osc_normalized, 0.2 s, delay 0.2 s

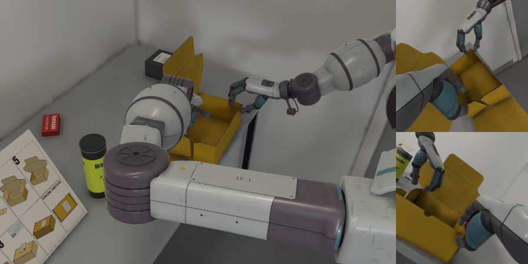R 614 -409 907, 54 3 -84, 84 7 54, 29, tips 22 33 154, 30 82 155, 6 84 155. L 705 -184 926, 16 1 -99, -13 99 -1, 31, tips 21 -33 153, 30 -84 154, 6 -84 154. Base. Camera 205 752 1810, 33 -69 -65, -88 -47 4

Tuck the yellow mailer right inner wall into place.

[0.000, 0.000, 0.000, 0.000, 0.000, 0.000, 0.75, 0.000, 0.000, 0.000, 0.000, 0.000, 0.000, 0.000, 0.000, 0.000, 0.018, 0.005, -0.104, 0.000, 0.000, 0.000, 0.48, 0.000, 0.000, 0.000, 0.000, 0.000, 0.000, 0.000, 0.000, 0.000, 0.000, 0.000, 0.000]
